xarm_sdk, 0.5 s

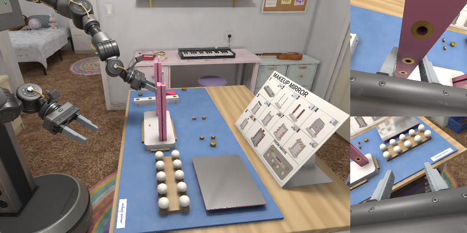R 545 -361 975, 85 -18 -50, -21 -98 0, 60. L 734 22 974, 86 11 -50, 13 -99 0, 40. Base. Camera 829 -991 1386, -1 88 -48, 100 1 0
right.set_servo_cartesian([545.3, -361.0, 974.8, 179.5, -60.2, -11.7])
right.set_gripper_position(461)
left.set_servo_cartesian([733.9, 22.0, 973.6, -179.9, -59.7, 7.4])
left.set_gripper_position(307)
base.move(0.0, 0.0, 0.0)

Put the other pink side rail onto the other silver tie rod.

right.set_servo_cartesian([544.9, -360.8, 975.0, 179.5, -60.3, -11.7])
left.set_servo_cartesian([732.3, 22.9, 969.2, -179.9, -59.7, 7.5])
left.set_gripper_position(231)
base.move(-0.1, 0.0, 0.0)
